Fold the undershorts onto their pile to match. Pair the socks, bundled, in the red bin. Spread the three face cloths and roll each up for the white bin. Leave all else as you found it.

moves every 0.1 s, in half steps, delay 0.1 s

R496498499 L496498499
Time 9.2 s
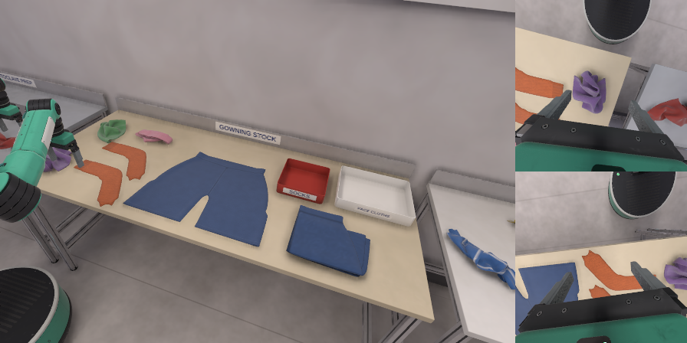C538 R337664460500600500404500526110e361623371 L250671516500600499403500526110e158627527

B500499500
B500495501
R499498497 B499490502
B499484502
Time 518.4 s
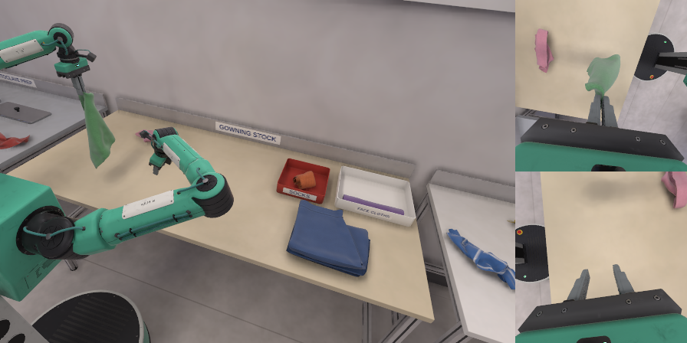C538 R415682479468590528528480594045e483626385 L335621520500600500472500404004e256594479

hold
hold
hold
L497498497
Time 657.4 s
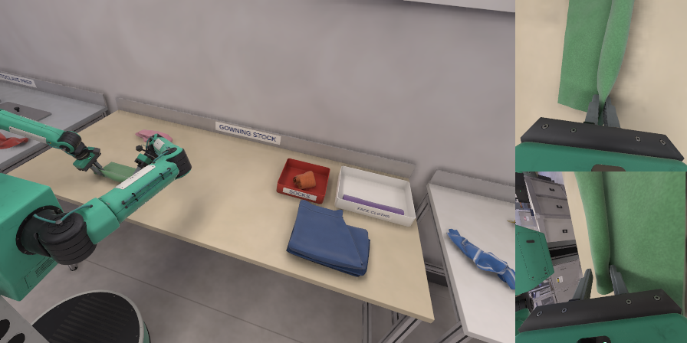C538 R377716493458560432518579558040e440652452 L331720511527594520471528409010e231630490

R500488496
R501492503504500500503
R504494512511500498500e495486502
R508496520517500495503
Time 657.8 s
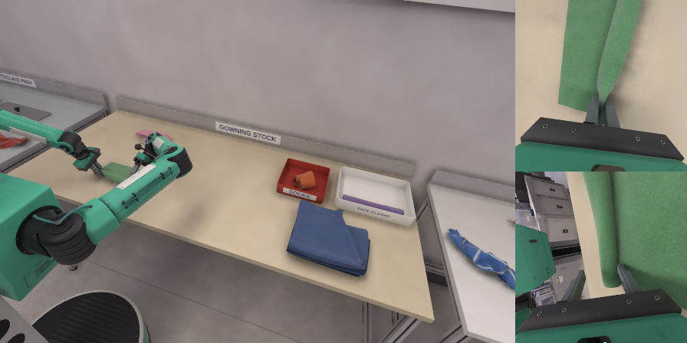C538 R377713493458561432518578559061e441650451 L331720511527594520471528409010e231630490

R509498522517500494500
R506498519517500494500 L499498497493500502500
R504496512519500494500 L500500496481500506500
R504494508522500493500 L501500496473500509500e522502510
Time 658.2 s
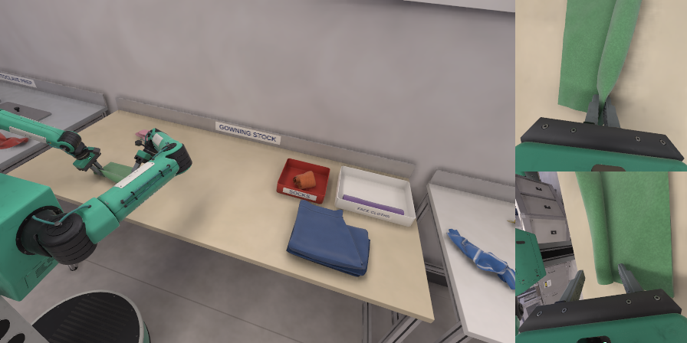C538 R378713497461570440521570568064e441646451 L331720511527595518470526408010e231630490

R504490506522502493500 L501498498471500510500
R503488503521502495500 L502496501469500510500
R503488503521500495500 L501498503469500510500
R500488504522500493500 L502498501469500510500
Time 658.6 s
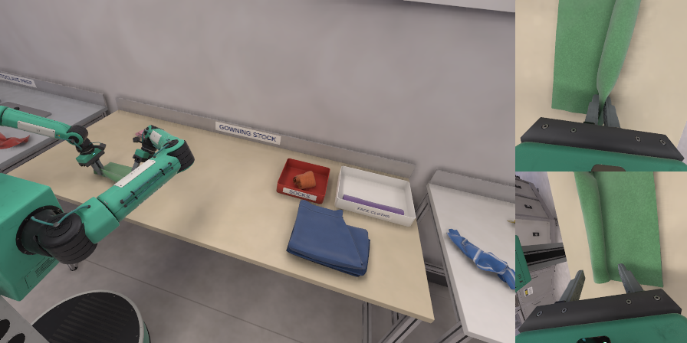C538 R379711499464581454525556579064e445639447 L331720511519598495470501405010e237632493

R500488504522500493500 L502496501469500510500
R501492503522500493500 L502496501471500509500
R503494503524500492500 L502496501476500508500
R503494503526500493500e510470485 L500496500478500507500
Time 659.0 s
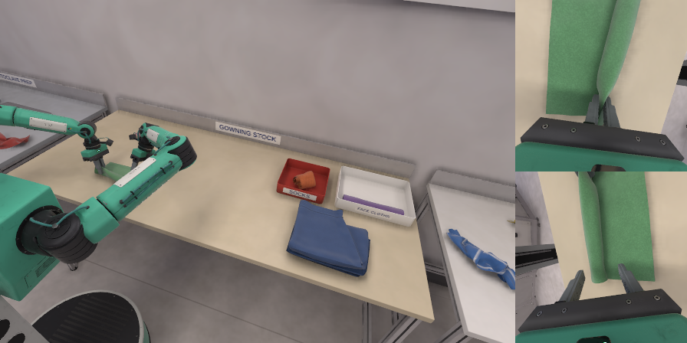C538 R379710500468588466527543586064e447635445 L331719512513596476470481406010e241636495

R501492503528500493500 L500496500478500507500
R499492502527500491497 L498498499480500508500
R501494503527500491500 L501498498480500508500
R501494503526500493500 L501496498478500507500
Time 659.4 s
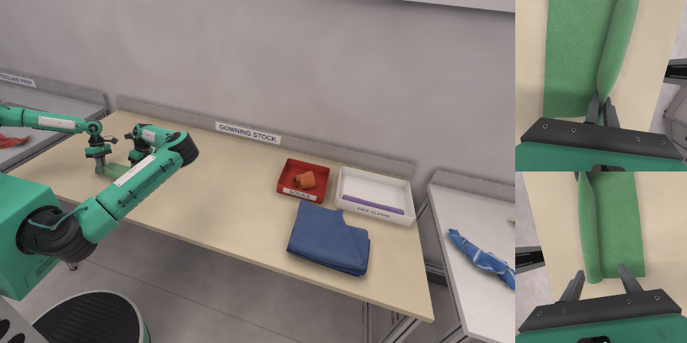C538 R379709501474595484529524593061e450628441 L331719512509592461472465411009e246639497

R502496501526500493500 L500496500478500507500e533512508
R500496500527500491500 L500496500480500508500
R500496500529500491500 L500496500480500508500
R500496500524500494500 L500496500478500507500
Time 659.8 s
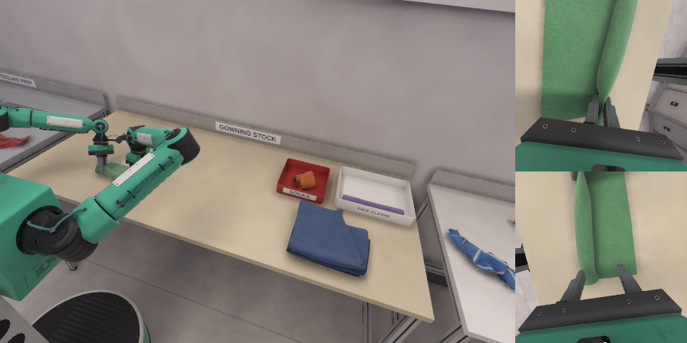C538 R380708502480598503530503595061e452622437 L332718513504585448474451417009e252641498

R500498496517502495500e498480493 L500498500474500507500
R497500490512502496500 L502498501473502509500
R496502488510500495500 L499500502473502509500
R497504486510500497503 L501500503473500509500
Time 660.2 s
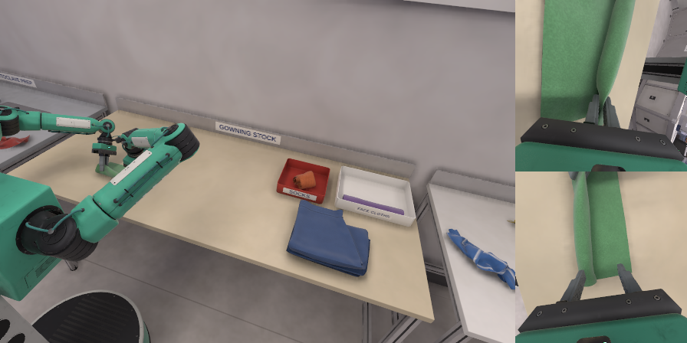C538 R380708502484597517530488595061e452617435 L332718513499575433477435427009e259646500

R497506486511500498500 L501500503471500509500
R496504488510500497500 L500500500478500507500
hold
R498498495 L499498497497500501500
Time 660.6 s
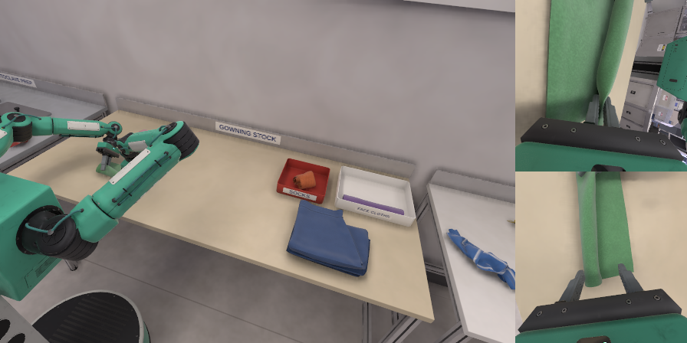C538 R379709500486596524529481594064e451615434 L332719514495561421481422441009e267653501

hold
hold
hold
hold
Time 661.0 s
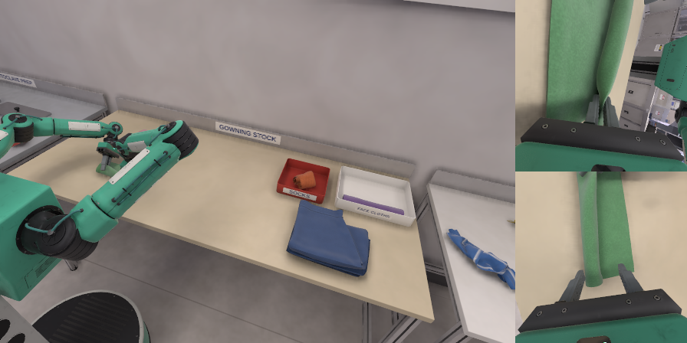C538 R379709499487596524529480594064e451615433 L332719514495560420481421442009e267654501

R490504492511500500496
R482508485522498498493
R482510485525498496500e495500502
R486512491524498498500e509524505
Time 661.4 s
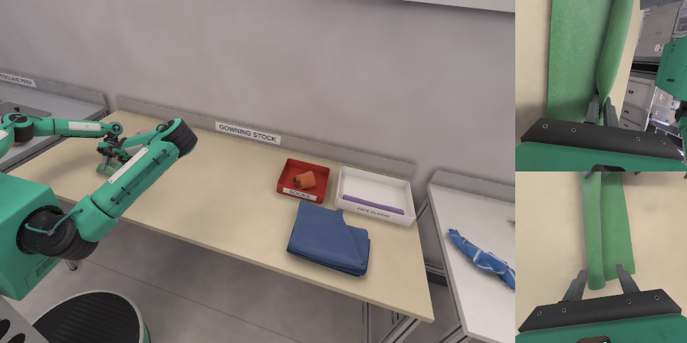C538 R376710498488593534528471591057e450613433 L332719514495560420481421442009e267654501

R493522495515500499500e511536510
R499528497506500500497e504528512
R498528499 L499500497
R498524499500500500486
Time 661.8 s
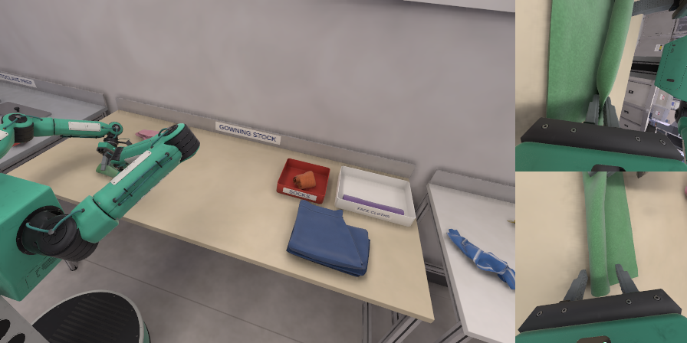C538 R375716497488590542528462588054e452618435 L332719514495560420481421442009e267654501

R499518497
R501508498
R501502498
hold
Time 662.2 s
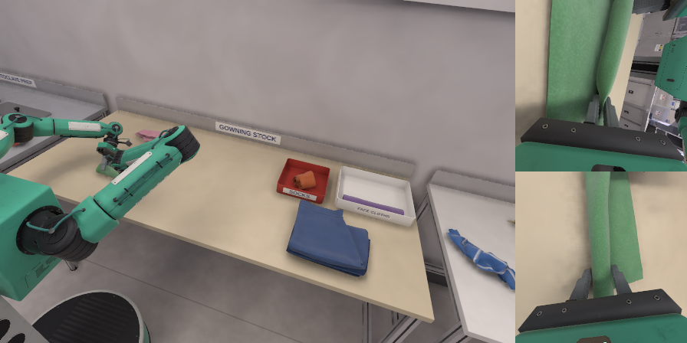C538 R375719497488590542528462588040e452621436 L332719514495560420481421442009e267654501

hold
R499500497500500500497
hold
hold
R499500497500500500495
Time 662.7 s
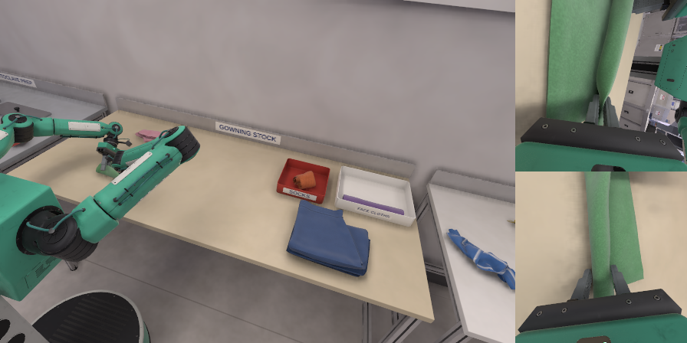C538 R375719497488590542528463588037e452621436 L332719514495560420481421442009e267654501

hold
hold
R501498498
R501498498500500500490
hold
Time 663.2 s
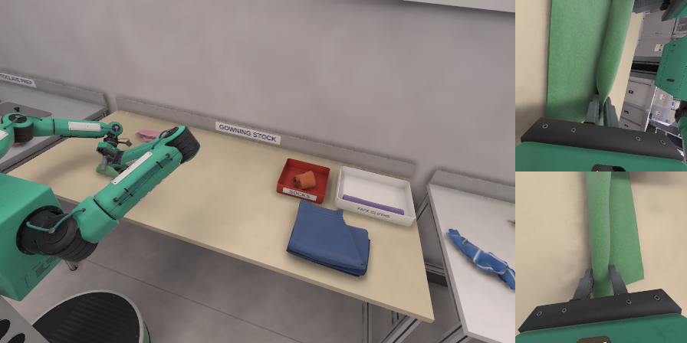C538 R375720497488590542528463589032e452621436 L332719514495560420481421442009e267654501

hold
R499496497
R499496497500500500490
R501496498500500500490
hold
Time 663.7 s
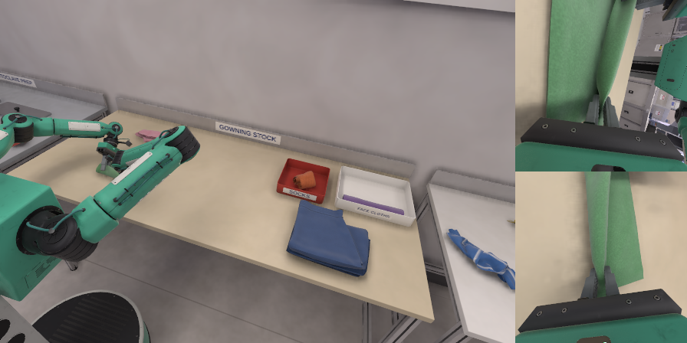C538 R375719497488590542528463589013e452621436 L332719514495560420481421442009e267654501

hold
R498498499500500500493
hold
R499498497
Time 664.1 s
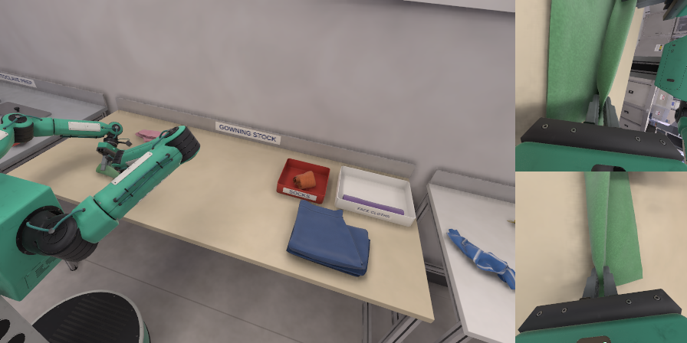C538 R375719497488590542528463589010e452621436 L332719514495560420481421442009e267654501

hold
hold
R501498498500500500504
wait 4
L497490490500500500513
L495482483500500500531
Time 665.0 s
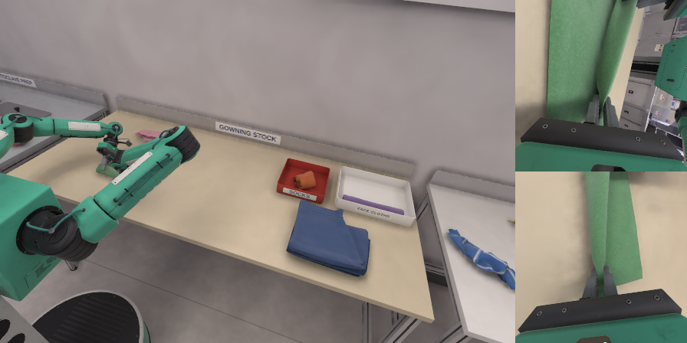C538 R375719497488590542528463589010e452621436 L332719514495560420481421442009e267654501

L495480485
L495486490500500500518
L498486495
L499492497500500500504
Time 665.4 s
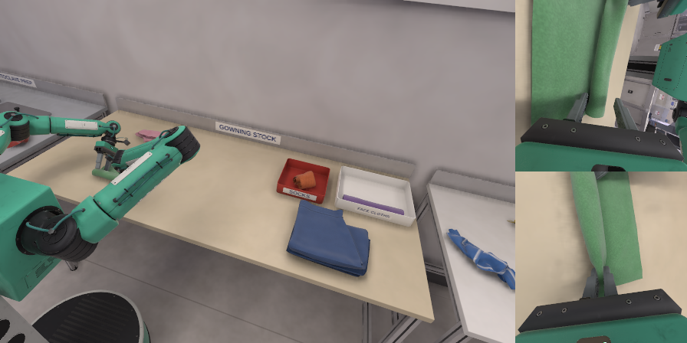C538 R375719497488590542528463589010e452621436 L331715511495560420481421442057e264651500

L502494507507500498500
L505496517514500497503
R499498497 L507496522517500494500
L508498520517500494500
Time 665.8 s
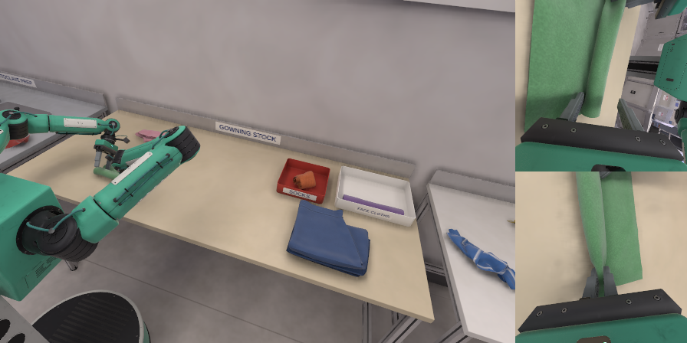C538 R375719497488590542528463589010e452621436 L332714513496564423480424438064e264650500

R499500497489500502500 L505496515517500494500
R500500496476500506500 L504494508517500494500e492478497
R499498497471500509500e496502505 L502494505517500494500
R500498500471500510500 L500492504517498495500
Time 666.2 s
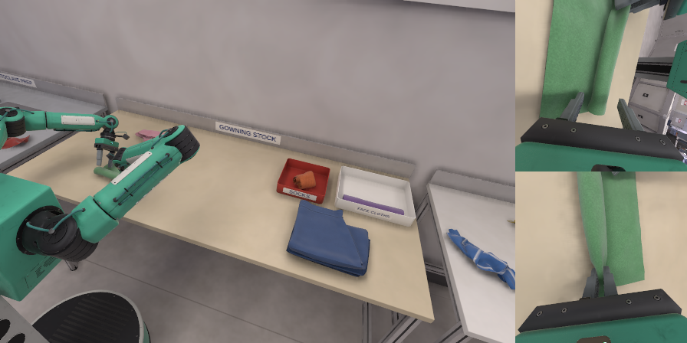C538 R375719497486593534529471591010e451620436 L333714517499573432477434429064e262646500

R499498502469500510500 L501490503517498495500
R499498502469500510500 L501490503517500495500
R501496503471498510500 L503490503517500494500
R501496503471500510500 L501490503517500494500
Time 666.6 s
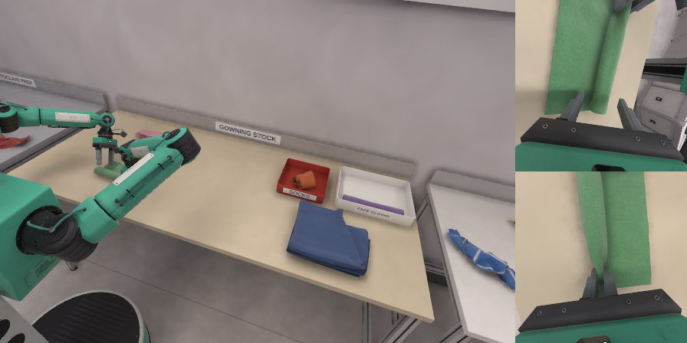C538 R375719497478597510530497595010e452626438 L333712518502582443475445420064e257640499

R501496503469500510500 L501490503517500495500
R499496502469500508500 L501490503517500495500
R500498500474500507500 L501494503520500492500
R500498500478500507500 L503494503525500490497
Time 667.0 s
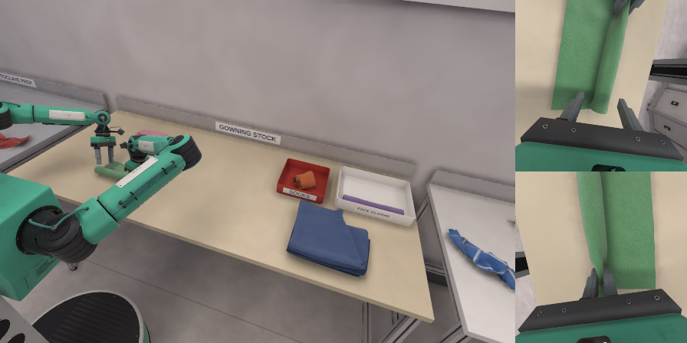C538 R375718498472596491530517594010e452632441 L334711519505587452473455415064e254638498

R500496500480500508500 L506494502528498489500
R500496500480500508500 L506494500528500489500
R501498498478500507500 L506494500526500488500
R500498500479500505500e480520518 L508494501525500490500
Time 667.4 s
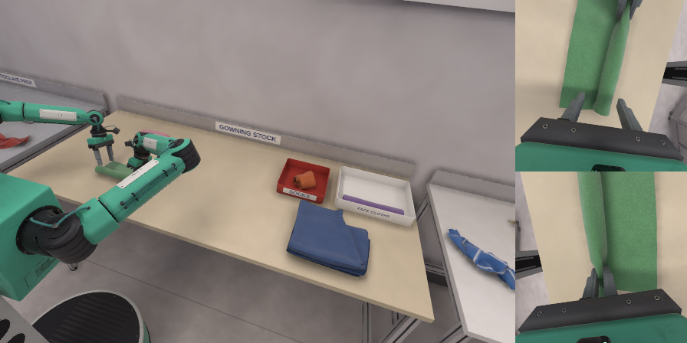C538 R375718499467592477528533590010e450637443 L335710520512594469470474408061e247634496

R502498501481498506500 L508494501525498490500e480482490
R500496500480498508500 L507494498528498489500e478482490
R500496500478500507500 L504496500528500489500
R502498501479500505500 L503496499525500490500
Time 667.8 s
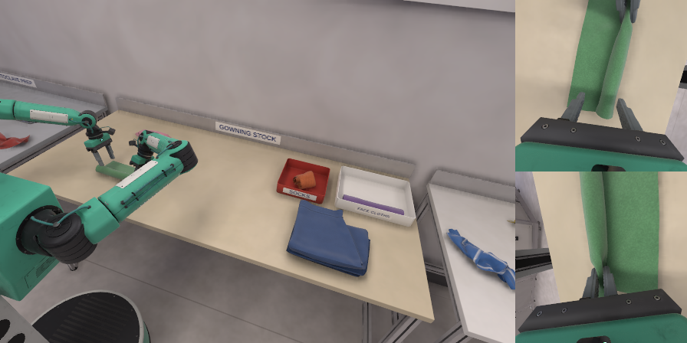C538 R376717499463585463526548584010e447641446 L337709521520597488470495405061e242630494

R502498501476500506500 L501498496520500492500
R502496501473500509500 L499498491515500495500
R501498503471500509500 L498502489512500496500
R501500503471500509500 L497504486510500497503
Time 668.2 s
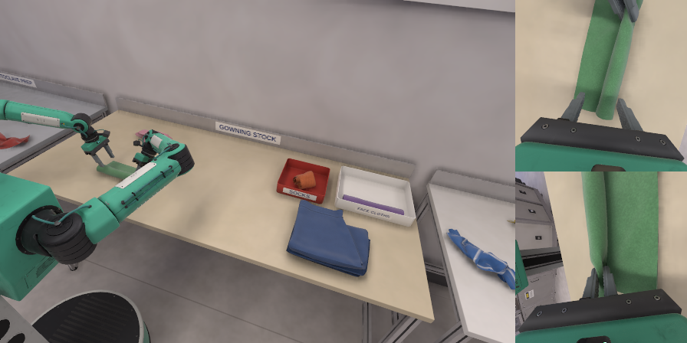C538 R376717500459576449523563574009e443647450 L337709520526597503469511405061e237628492

R501502503473500509500 L494504481510500497500e489492494
R501502503476500508500 L492504480510500497500e494488493
R500500500483500505500 L497502486507500498500e495494496
hold
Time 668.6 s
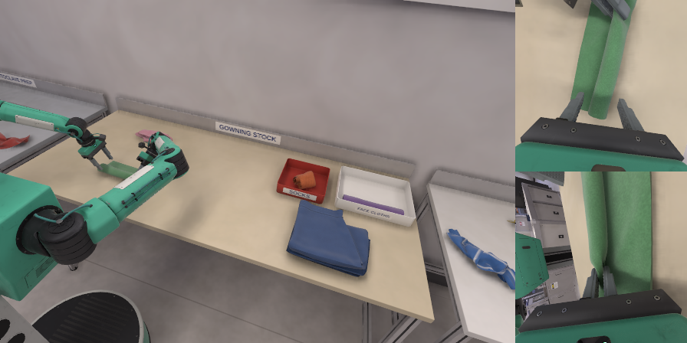C538 R376717501454561436519577560009e436655454 L336710517528595510470519407064e235625490

hold
hold
hold
R501498498
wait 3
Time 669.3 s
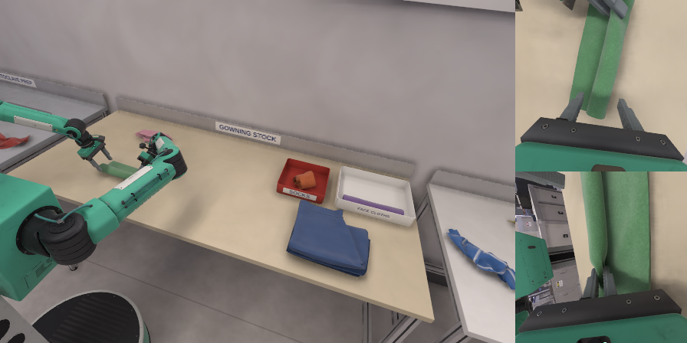C538 R376718501454559434518579558009e435656455 L336710516528595511470519407064e235625490

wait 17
L502510505510500497500
L504524512517500494497
L504532508513500494500
L502534501
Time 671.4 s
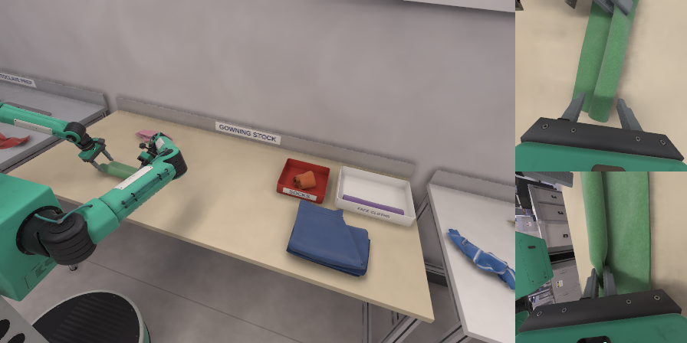C538 R376718501454559434518579558009e435656455 L336715518531593518470528409061e235627490

L501530498
L501524498502500501486
L501514498
L499506497
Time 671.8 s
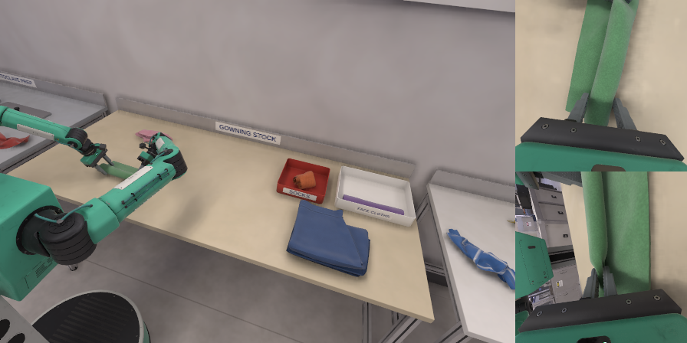C538 R376718501454559434518579558009e435656455 L336720518531593519470528409047e236630492

hold
hold
L501498498500500500495
hold
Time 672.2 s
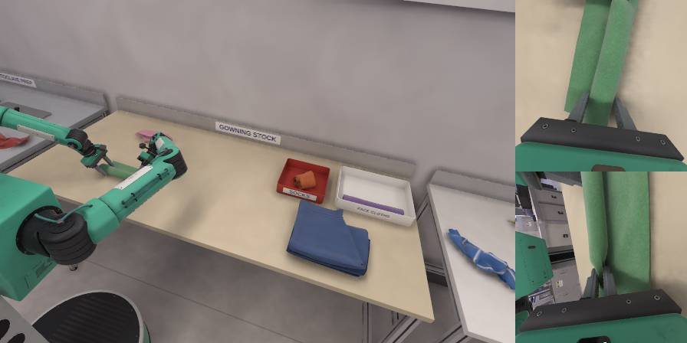C538 R376718501454559434518579558009e435656455 L336720518531593519470528409042e236630492

L501500498
hold
hold
L501498498500498500496
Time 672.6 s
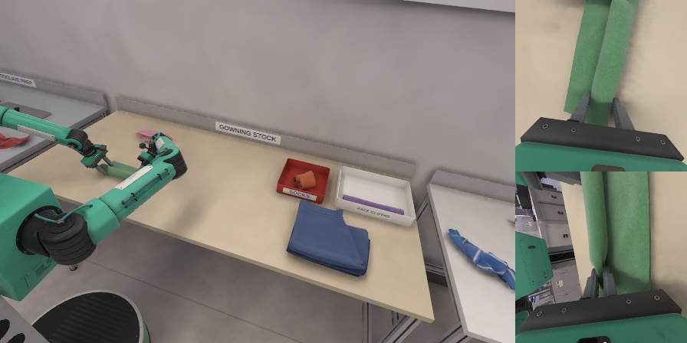C538 R376718501454559434518579558009e435656455 L336721518531593519470528409042e236630492

hold
L501500498500500500500
hold
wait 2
L501498498500500500496
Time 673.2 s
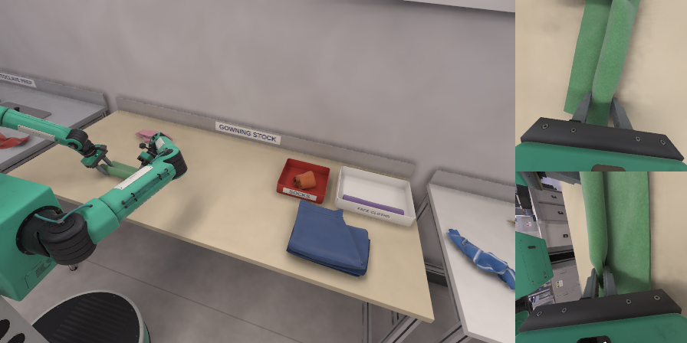C538 R376718501454559434518579558009e435656455 L336721518531593519471528409038e236630492

hold
hold
hold
L499498497500500500490
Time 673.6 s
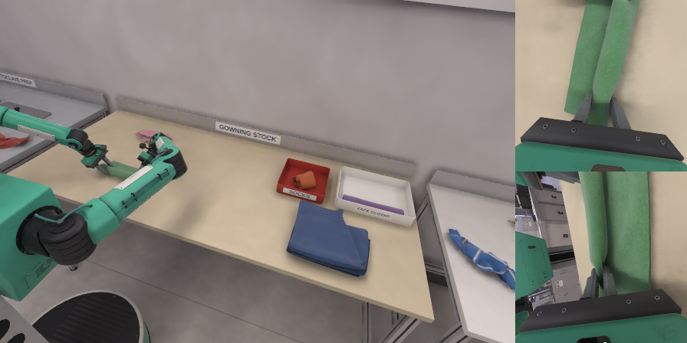C538 R376718501454559434518579558009e435656455 L336721518531593519471528409034e236630492

hold
L499496497500500500490
L501494498
L501492498500500500492
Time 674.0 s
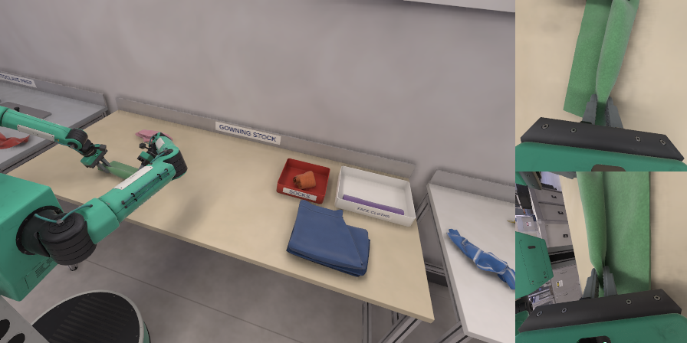C538 R376718501454559434518579558009e435656455 L336720518531593519471528409016e236630492

hold
L501496498
L501496498
L501496498502500501495
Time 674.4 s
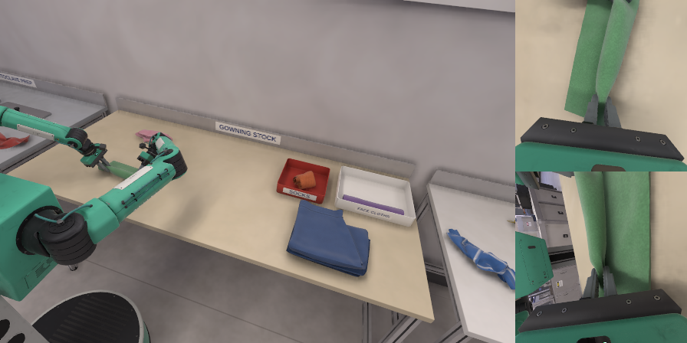C538 R376718501454559434518579558009e435656455 L336720518531593518471528409012e235630491

hold
hold
hold
R498490489500500500513
R496482482500500500531
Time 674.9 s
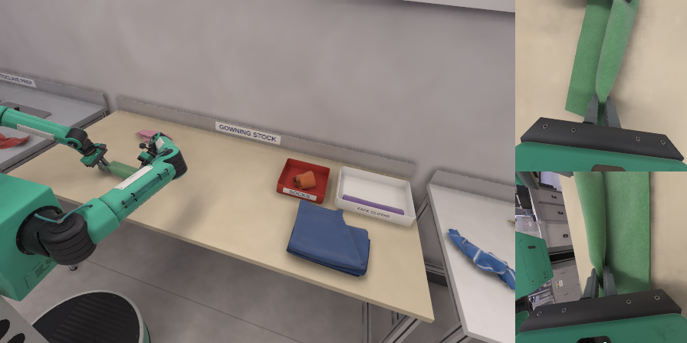C538 R376718501454559434518579558009e435656455 L336719518531593519471528409011e236629491

R497478484
R499482491500500500526
R498486495
R499490497500500500504
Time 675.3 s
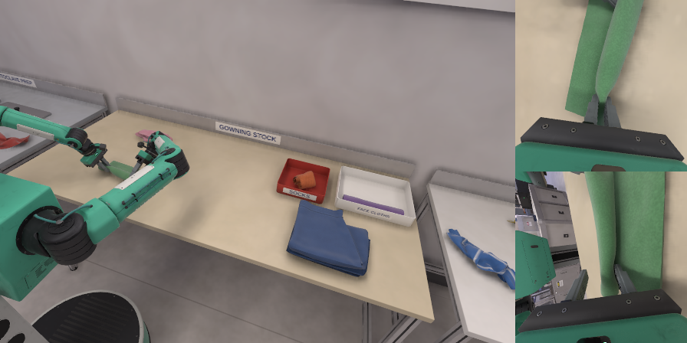C538 R375714498454559434518579558057e438653453 L336719518531593519471528409011e236629491

R504494508507500498500
R507496515514500497503
R508496520517500495500e492480504
R507496522519500494500e492478505 L499498497497500501500
